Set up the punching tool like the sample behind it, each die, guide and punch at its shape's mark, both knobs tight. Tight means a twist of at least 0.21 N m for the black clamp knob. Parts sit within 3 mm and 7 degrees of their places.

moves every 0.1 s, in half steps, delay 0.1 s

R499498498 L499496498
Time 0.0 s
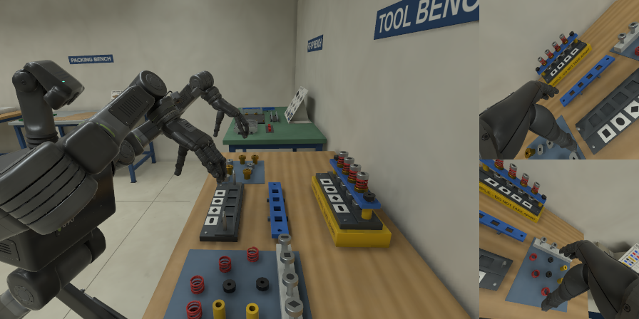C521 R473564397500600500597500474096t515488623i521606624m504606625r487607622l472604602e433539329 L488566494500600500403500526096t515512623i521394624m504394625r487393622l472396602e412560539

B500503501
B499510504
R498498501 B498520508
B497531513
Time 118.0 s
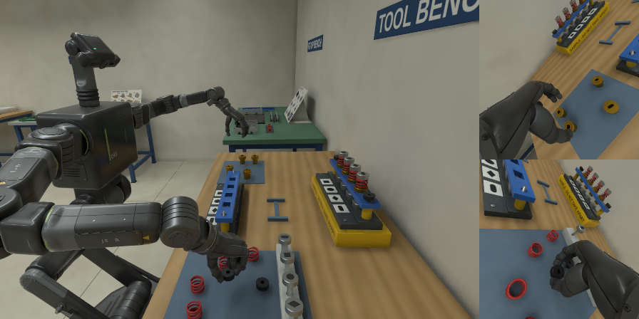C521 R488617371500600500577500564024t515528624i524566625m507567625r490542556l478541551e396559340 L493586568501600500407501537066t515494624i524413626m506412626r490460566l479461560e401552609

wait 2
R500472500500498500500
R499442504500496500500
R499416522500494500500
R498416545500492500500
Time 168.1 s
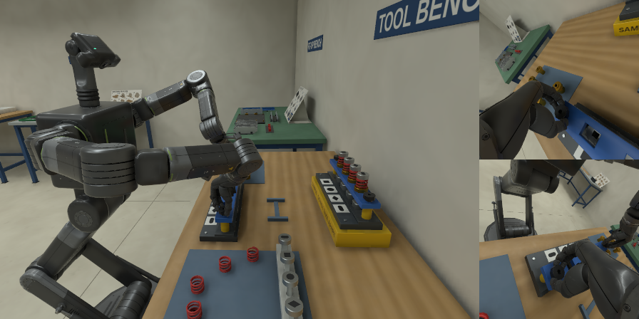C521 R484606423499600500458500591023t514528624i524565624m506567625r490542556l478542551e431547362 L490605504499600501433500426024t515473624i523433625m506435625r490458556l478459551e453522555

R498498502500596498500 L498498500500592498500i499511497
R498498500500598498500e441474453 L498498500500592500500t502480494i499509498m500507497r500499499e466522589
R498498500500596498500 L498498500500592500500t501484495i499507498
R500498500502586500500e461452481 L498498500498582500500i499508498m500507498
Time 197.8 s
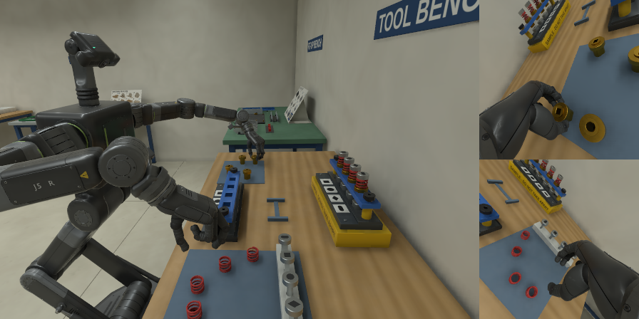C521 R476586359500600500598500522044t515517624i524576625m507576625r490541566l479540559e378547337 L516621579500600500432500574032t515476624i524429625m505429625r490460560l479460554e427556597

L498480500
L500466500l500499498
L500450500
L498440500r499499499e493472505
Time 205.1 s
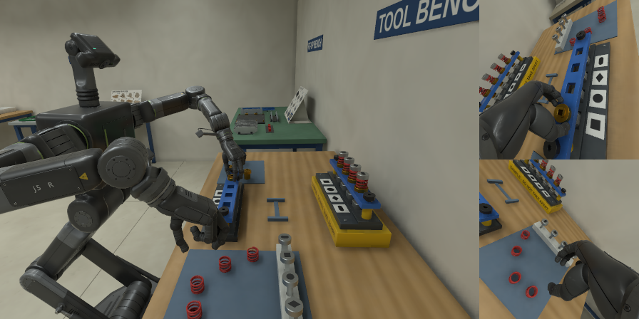C521 R476586359500600500598500522044t515517624i524576625m507576625r490540567l478540559e378548337 L489607488499600498442501582048t515484624i524422625m506422625r490458559l478460554e445541579

Lr500501505l501501504
Lt500499500r500501504l501500503
Lr500501503
Ll500500501
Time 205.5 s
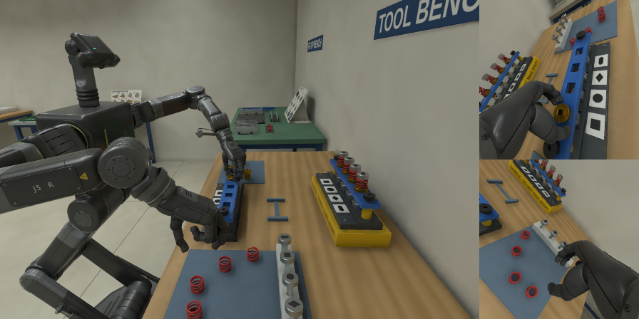C521 R476586359500600500598500522044t515517624i524576625m507576625r490540567l478540559e378548337 L489607488499600498443501582051t515486624i524421625m506421625r491460565l479461559e445541579

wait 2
L499472506
L498448516t500501500i500499500m500499500
L496438549500498498500
L490458588
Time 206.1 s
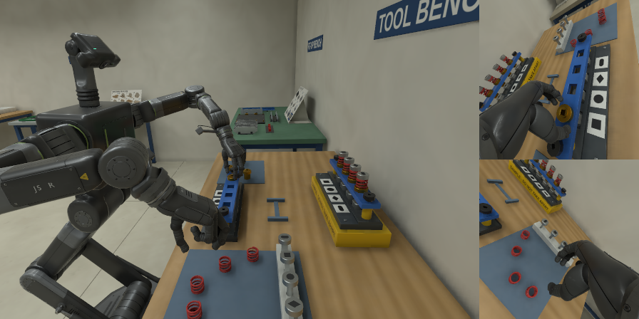C521 R476586359500600500598500522044t515517624i524576625m507576625r490541567l479540559e378548337 L489601490499600498442501582051t515486624i524420625m506420625r491460566l479461560e442538583

L487480615502496500500e425508575
L488498623502496500500e419512571
L488508623502496500500
L486510621502496500500
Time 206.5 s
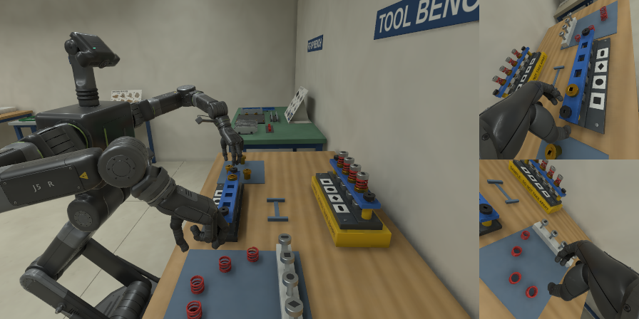C521 R476586359500600500597500522044t515517624i524576625m507576625r490541567l479540559e378548337 L486597512500600499440501580052t515487624i524420625m506420625r491460566l479461560e426541597

L488510623502494500500
L488516619
L491530612502496500500
L492544594502496500500
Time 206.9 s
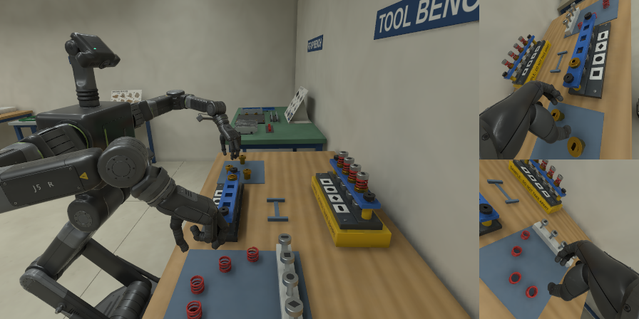C521 R476586359500600500598500522044t515517624i524576625m507576625r490541567l479540559e378548337 L484600536500600499438501578052t515487624i524420625m506420625r491460566l479461560e410548606

L496554557
L497550525
L499532504
hold
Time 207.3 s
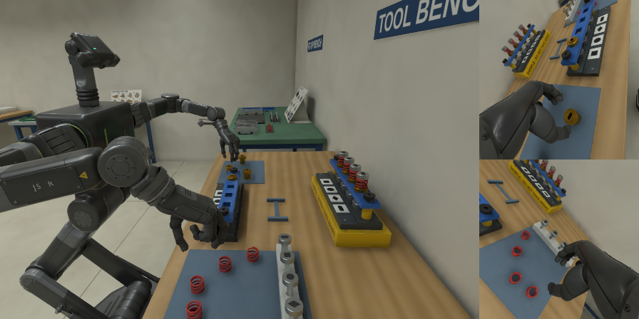C521 R476586359500600500598500522044t515517624i524576625m507576625r490541567l479540559e378548337 L483610546500600500437500577052t515487624i524420625m506420625r491460566l479461560e406550608

hold
hold
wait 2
L504500497
hold
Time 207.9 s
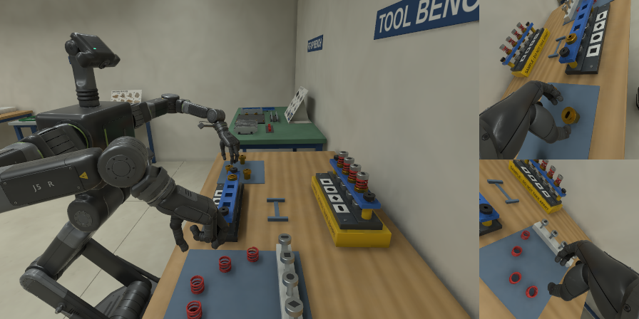C521 R476586359500600500598500522044t515517624i524576625m507576625r490541567l479540559e378548337 L483611546500600500436500577052t515487624i524420625m506420625r491460566l479461560e406550608

hold
hold
L498508502
L496520503
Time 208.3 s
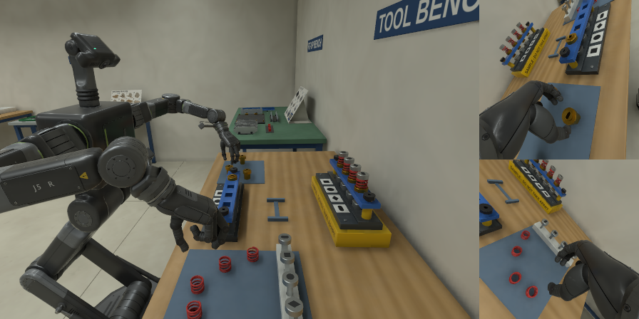C521 R476586359500600500598500522044t515517624i524576625m507576625r490541567l479540559e378548337 L483612546500600500437500577052t515487624i524420625m506420625r491460566l479461560e406550608

L498530502
L500534500
L500532500
L498528500e506498499
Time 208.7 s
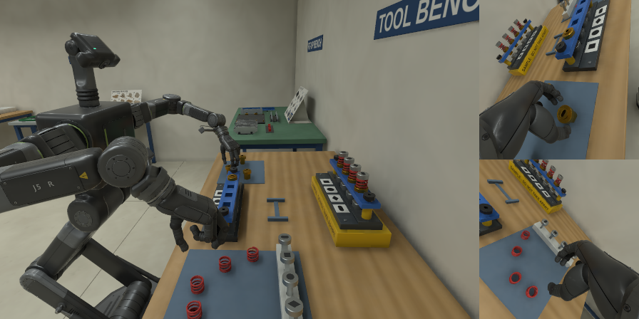C521 R476586359500600500598500522044t515517624i524576625m507576625r490541567l479540559e378548337 L483618546500600500436500577052t515487624i524420625m506420625r491460566l479461560e407551607

L500518500
L500510500
hold
hold
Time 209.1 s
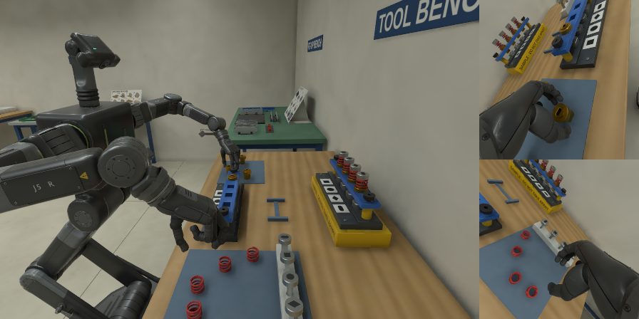C521 R476586359500600500598500522044t515517624i524576625m507576625r490541567l479540559e378548337 L483621546500600500437500577052t515487624i524420625m506420625r491460566l479461560e408551607

hold
Lt500494500i500506500m500505500
Lt500489500i500511500m500511500
Lt500488500i500512500m500512500
Lt501498500i499501500m500501500
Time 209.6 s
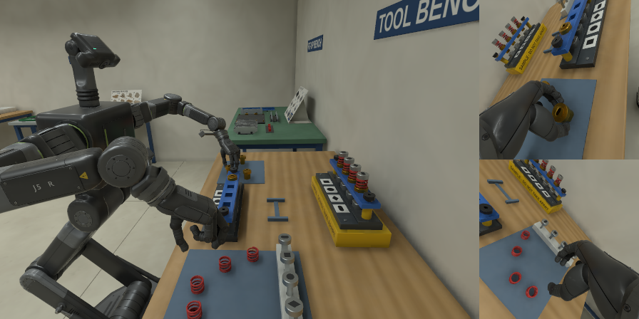C521 R476586359500600500598500522044t515517624i524576625m507576625r490541567l479540559e378548337 L483621546500600500436500577035t515479624i524429626m506429625r491460566l479461560e408551607

Lt501490499i499504499m500502499r499499498l500500499
Lt502479495i498509497m500507497r500500497l501500497
Lt502474492i499513496m500511496r500500497
Lr500500497l501499497
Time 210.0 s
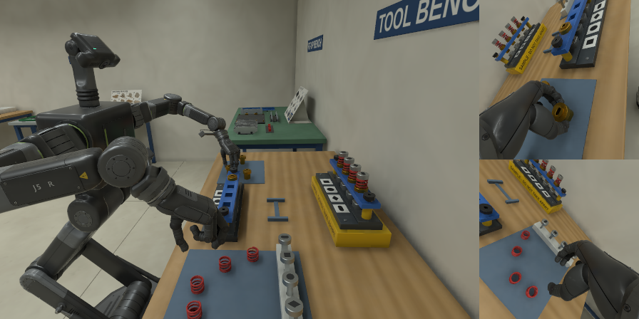C521 R476586359500600500598500522044t515517624i524576625m507576625r490541567l479540559e378548337 L483621546500600500436500577032t515476624i524429625m506429625r490460563l479461557e408551607

Lt502474492i498516496m500514496r500500497
Lr500500497l500500498
L500496500r500500497l500500498
L500496500l500500498
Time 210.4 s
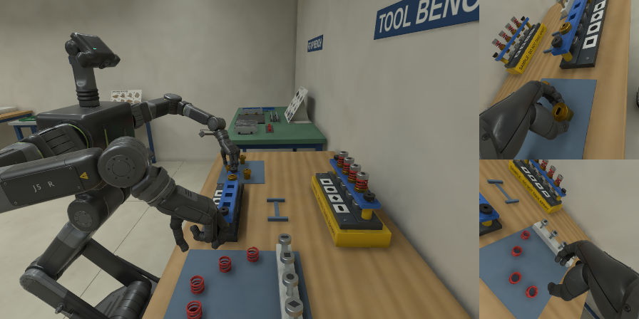C521 R476586359500600500598500522044t515517624i524576625m507576625r490541567l479540559e378548337 L483621546500600500436500577032t515476624i524430625m507429625r490460560l479460554e408551607

L500486500r500499498l500499498
L500470500
L500456500
L500452500r499499498l500499499
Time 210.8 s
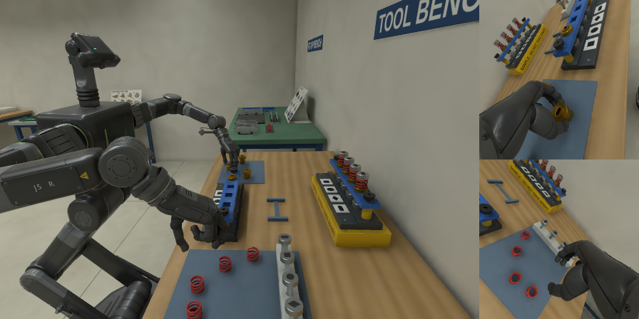C521 R476586359500600500598500522044t515517624i524576625m507576625r490541567l479540559e378548337 L483617546500600500436500577032t515476624i524430625m507429625r490459558l479459552e407551607

L500462500
L500478500
Lt503473491r500498499l500499499
hold
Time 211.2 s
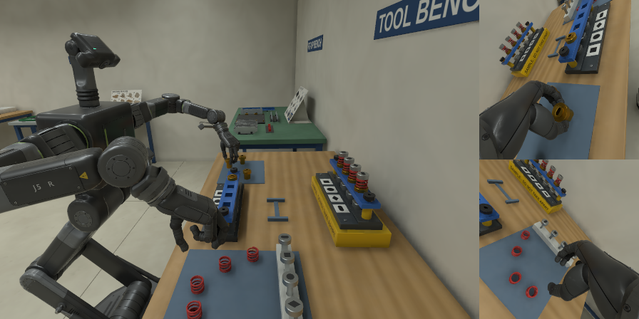C521 R476586359500600500598500522044t515517624i524576625m507576625r490541567l479540559e378548337 L483612546500600500437500577032t515476624i524430625m507429625r490457556l478458551e406550608

hold
L498470500500498500500
L498440498
L500412486500496498500
L502404467500496500500
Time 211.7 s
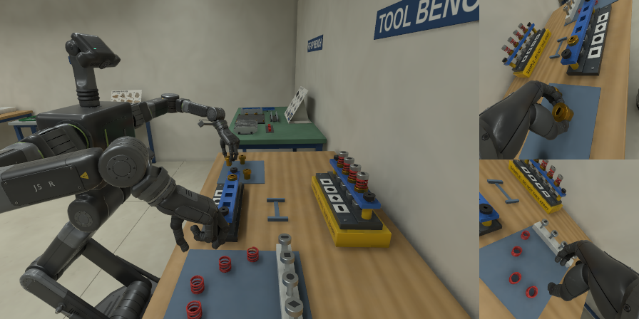C521 R476586360500600500598500522044t515517624i524576625m507576625r490541567l479540559e378548337 L483605546500600500436500577032t515476624i524430625m507429625r490457556l478458551e405549608

L501420435500494500500e534472485
L502450407500494500500e555462474
L501478389500492500500e568464469
L503492385500492500500e577468459
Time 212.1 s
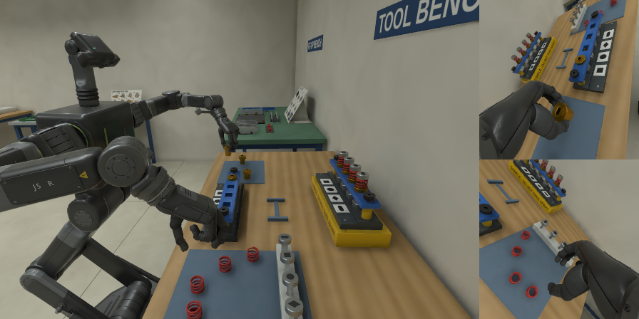C521 R476586359500600500598500522044t515517624i524576625m507576625r490541567l479540559e378548337 L483592532501600500433500574032t515476624i524430625m507429625r490457556l478458551e414543604

L503498385500492500500e582468451
L501500385500492500500e583470444
L498500383500490498500e584470434
L498502383498490498500e583472424
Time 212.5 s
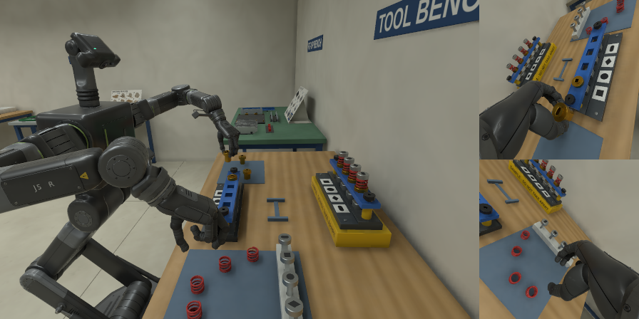C521 R476586359500600500598500522044t515517624i524576625m507576625r490541567l479540559e378547337 L484592509500600501429500570032t515476624i524430625m507429625r490457556l478458551e431537593

L499500385498490500500e581472412
L501498387500492500500e576476407
L501500385500492500500e572480402
L499500385500492498500e565484394
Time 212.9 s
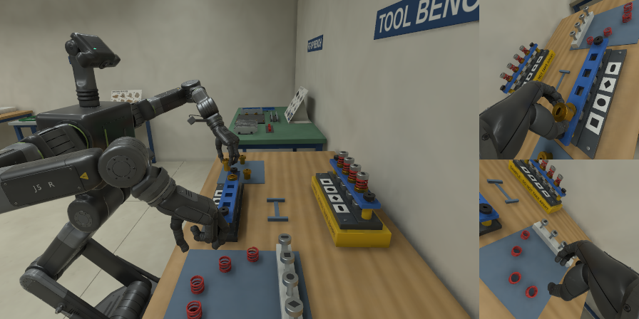C521 R476586359500600500598500522044t515517624i524576625m507576625r490541567l479540559e378548337 L484593486500600501424499565032t515476624i524430625m507429625r490457556l478458551e447532575

L499498385498490498500e556486392
L499498387500492498500e549492384
L501498387500492500500e541494382
L501500387500494498500e532500381
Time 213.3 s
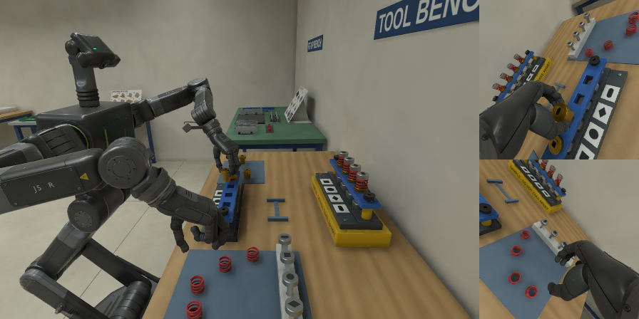C521 R476586359500600500598500522044t515517624i524576625m507576625r490541567l479540559e378547337 L484593462501600502421500561032t515476624i524430625m507429625r490457556l478458551e457530552

L500506393498494498500e524506390
L499510405e515508403
L499518436
L498526468500498500500
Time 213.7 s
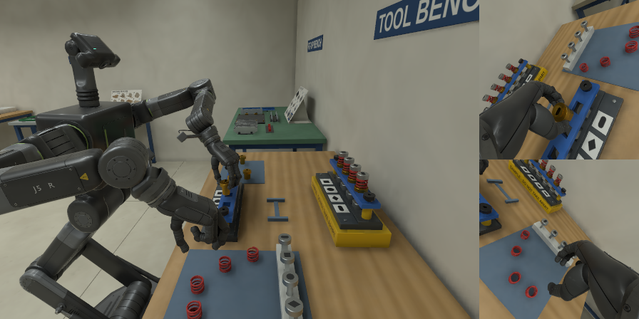C521 R476586359500600500598500522044t515517624i524576625m507576625r490541567l479540559e378547337 L485595441501600501419500558032t515476624i524430625m507429625r490457556l478458551e460531533

L497520492500498500500
hold
hold
hold
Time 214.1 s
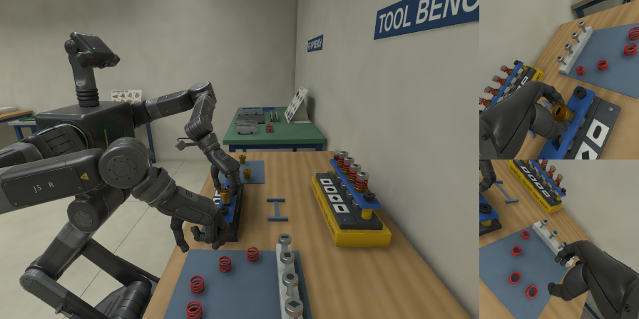C521 R476586359500600500598500522044t515517624i524576625m507576625r490541567l479540559e378547337 L485599439501600501418500557032t515476624i524430625m507429625r490457556l478458551e461533531

L498496502
hold
hold
L499496504m499513495
L497496504
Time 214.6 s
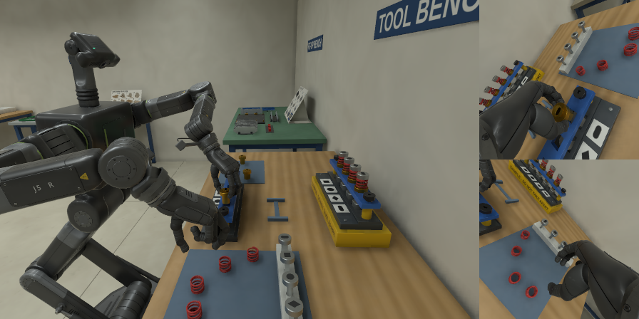C521 R476586359500600500598500522044t515517624i524576625m507576625r490540567l479540559e378547337 L485599439501600501418500558032t515476624i524430625m506429625r490457556l478458551e461533531

L497496504t502473491
hold
hold
hold
L498498502500498500500
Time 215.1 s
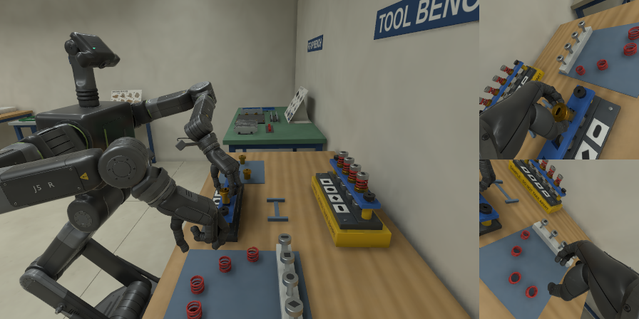C521 R476586359500600500598500522044t515517624i524576625m507576625r490541567l479540559e378547337 L485599439501600501418500558032t515476624i524430625m506429625r490457556l478458551e461533531

L498502500i499514496
L498504500500498500500
L498504500
L498504500
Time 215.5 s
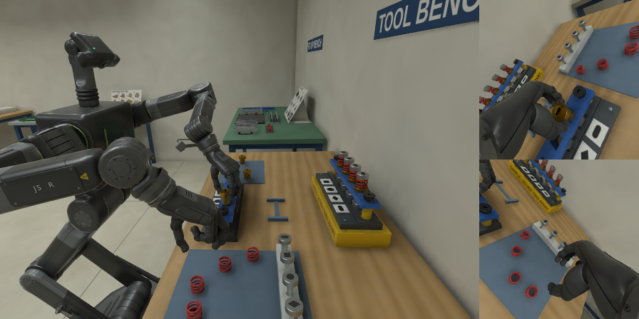C521 R476586359500600500598500522044t515517624i524576625m507576625r490541567l479540559e378547337 L485600439501600501417500556031t514476624i525430625m506429625r490457556l478458551e461534531

L498504498
L500502500
L503498504
L501498508
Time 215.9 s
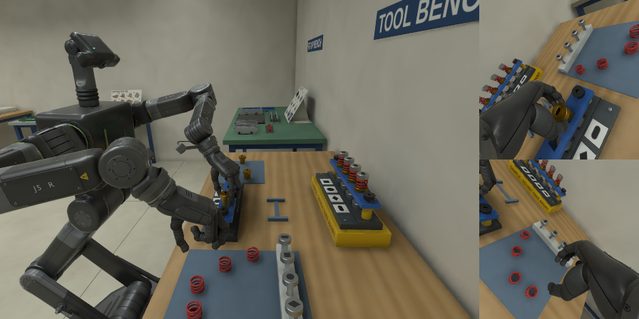C521 R476586359500600500598500522044t515517624i524576625m507576625r490541567l479540559e378547337 L485601439501600501418500557031t514476624i525430625m506429625r490457556l478458551e461534530

L499498508
L495498507
L495498505
L494498501
